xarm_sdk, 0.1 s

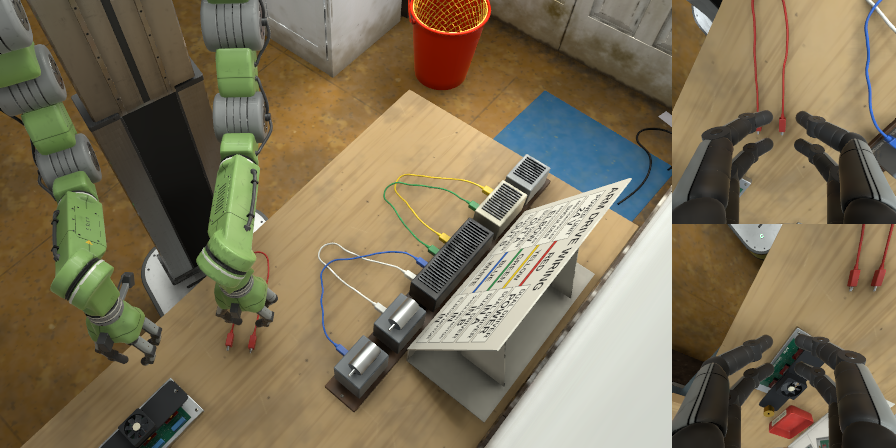R 427 -264 130, 10 -1 -99, 63 77 6, 24, tips 19 -19 147, 18 20 147, -18 20 147, -18 -20 147. L 463 -48 98, -5 3 -100, 64 77 -1, 25, tips 18 20 147, 18 -20 147, -18 -20 147, -18 21 147. Base. Camera 996 -150 1240, -45 26 -85, 54 84 -3
right.set_servo_cartesian([426.9, -264.0, 130.4, 176.7, 4.8, 140.6])
right.set_gripper_position(160)
right.move_thumb(18.8, -19.5, 146.6)
right.move_index(18.4, 20.3, 146.8)
right.move_middle(-18.4, 20.3, 146.8)
right.move_ring(-18.4, -20.3, 146.6)
left.set_servo_cartesian([463.5, -47.8, 97.9, -179.6, -3.6, 140.3])
left.set_gripper_position(166)
left.move_thumb(18.4, 20.2, 146.8)
left.move_index(18.4, -20.4, 146.6)
left.move_middle(-18.4, -20.3, 146.8)
left.move_ring(-18.4, 20.7, 147.0)
base.move(0.0, 0.0, 0.0)

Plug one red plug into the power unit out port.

right.set_servo_cartesian([416.9, -245.0, 114.5, 174.0, 9.1, 139.8])
right.set_gripper_position(163)
right.move_index(18.4, 20.9, 146.5)
right.move_middle(-18.4, 20.6, 146.5)
right.move_ring(-18.4, -20.8, 146.4)
left.set_servo_cartesian([461.3, -48.2, 60.2, -179.7, -0.6, 140.1])
left.set_gripper_position(165)
left.move_thumb(18.4, 21.0, 146.9)
left.move_index(18.4, -20.5, 146.7)
left.move_middle(-18.4, -20.1, 146.8)
left.move_ring(-18.4, 21.0, 146.9)
base.move(-0.1, -0.2, 0.0)
